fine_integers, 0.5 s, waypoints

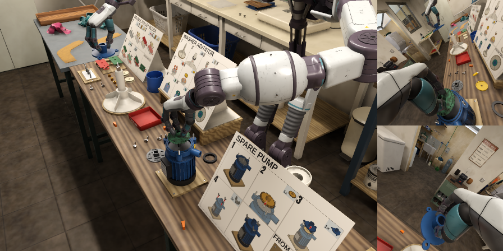R 785 -378 358, 7 0 -100, 100 0 7, 23, tips 22 37 153, 34 80 155, 8 80 154. L 780 177 230, 3 -6 -100, -34 94 -7, 11, tips 21 -39 153, 33 -69 155, 9 -72 154. Base. Camera 1249 901 879, -47 -66 -59, -81 59 -2
78540,-37833,35832,21834,21894,753,2286,2159,3671,15279,3409,8035,15476,815,7960,15409,77985,17736,23004,-5430,30780,-1024,1102,2135,-3917,15301,3349,-6922,15471,897,-7195,15448,0,0,0

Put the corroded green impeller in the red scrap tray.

78444,-37834,36009,21831,21888,765,779,2405,6409,14359,3097,6342,14898,820,6725,14891,76816,13068,24994,-5433,30774,-1028,0,2300,-5673,14763,3186,-6161,15161,806,-6380,15031,10,-17,-2
